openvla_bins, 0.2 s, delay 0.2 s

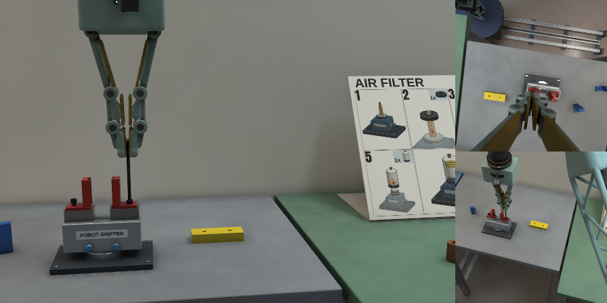R -151 -15 832, 0 98 20, -99 3 -15, 4. Camera 336, 0 -98 -20

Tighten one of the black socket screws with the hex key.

127 128 129 127 160 134 0
